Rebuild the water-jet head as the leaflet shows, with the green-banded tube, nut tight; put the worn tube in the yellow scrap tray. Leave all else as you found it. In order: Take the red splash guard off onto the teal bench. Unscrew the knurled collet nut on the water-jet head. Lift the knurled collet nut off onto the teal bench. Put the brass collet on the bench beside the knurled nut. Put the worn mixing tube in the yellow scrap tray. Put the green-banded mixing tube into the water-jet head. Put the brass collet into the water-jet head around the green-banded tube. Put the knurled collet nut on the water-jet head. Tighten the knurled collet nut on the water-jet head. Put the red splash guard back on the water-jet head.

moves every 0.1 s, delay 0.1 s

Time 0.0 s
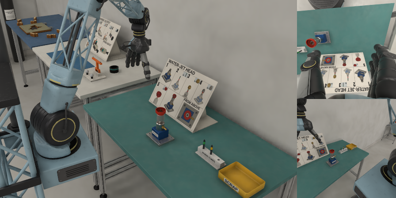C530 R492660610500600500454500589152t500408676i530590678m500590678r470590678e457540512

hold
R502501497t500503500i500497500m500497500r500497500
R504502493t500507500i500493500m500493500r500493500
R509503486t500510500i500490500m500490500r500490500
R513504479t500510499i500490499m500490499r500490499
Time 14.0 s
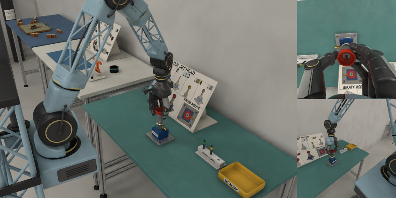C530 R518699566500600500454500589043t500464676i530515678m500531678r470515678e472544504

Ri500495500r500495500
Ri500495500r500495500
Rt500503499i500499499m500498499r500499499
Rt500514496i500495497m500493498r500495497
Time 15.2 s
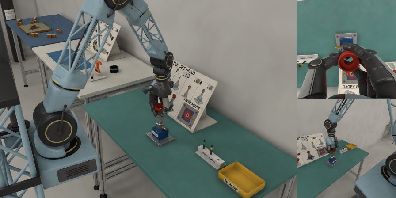C530 R519699566500600500454500589020t500480673i530497673m500524677r470497674e472544503

R499497501r500497499
R499496501t500514494i500496499m500489497r500497499
R500496501t500514494m500487496r500497499
R500496501t500514494i500495498m500486496r500497499
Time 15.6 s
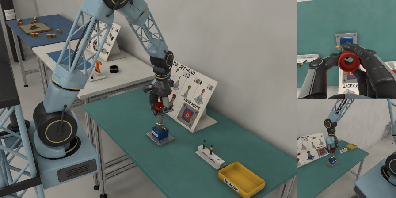C530 R519697566500600500454500589011t500485671i530496674m500519676r470494673e471543503

R500498501t500512496i500492497r500496499
R500499500i500491497r500496499
R500498500i500494498m500491498
Rt500509496i500499500m500491497
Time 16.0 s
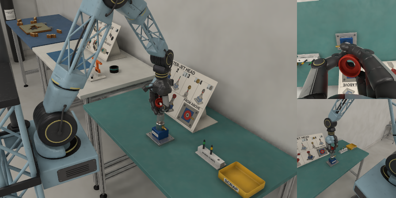C530 R519696566500600500454500589003t500489671i530488671m500516676r470491672e471543502

Rt500512495i500502501m500490497r500499500
Rt500512495i500501501
Rt500513494i500500499m500489496r500498499
Ri500498499m500488496
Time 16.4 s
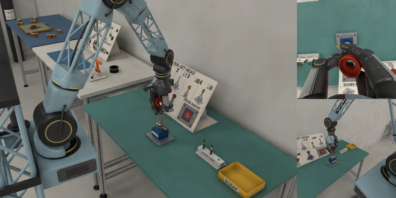C530 R519696566500600500454500589003t500490671i530490672m500516676r470491673e470543502

R500500501
Ri500499500
R500498501m500487496
R500497501t500513494
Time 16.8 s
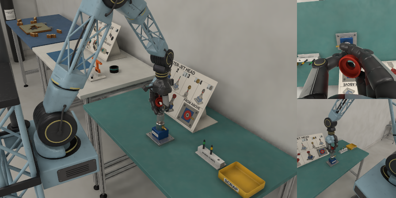C530 R519696566500600500454500589002t500491671i530489672m500516677r470491672e470543502

R500495501m500487495
R500493501m500486494
R500492501
R500493501m500489496
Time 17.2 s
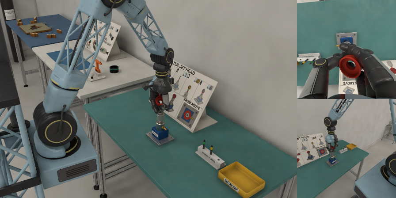C530 R519694566500600500454500589000t500494670i530489672m500513676r470491672e469542501

R500495500t500507497
R500494500t500507497i500501500
R499494500
R499494500
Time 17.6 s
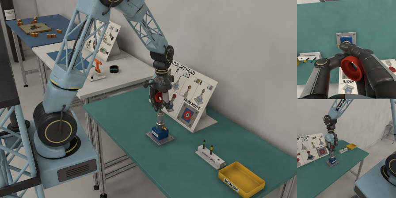C530 R519691567500600500454500589000t500498668i530489671m500511676r470489672e468541500

R500495500
R500495500t500507496m500490496
R500496500
R500497499
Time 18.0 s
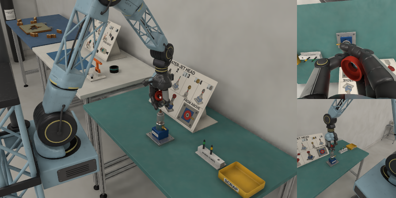C530 R519689567500600500454500589000t500498668i530489671m500512676r470489672e466541500

hold
hold
hold
R499500502
R497500505
